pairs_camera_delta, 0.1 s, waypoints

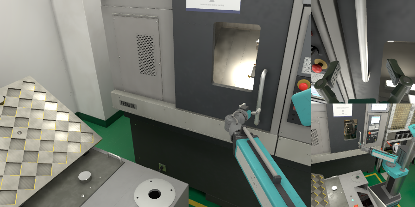R 498 17 1391, 70 -40 59, -71 -31 63, 70. Camera 1002, -6 -86 -50

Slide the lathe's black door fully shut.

done
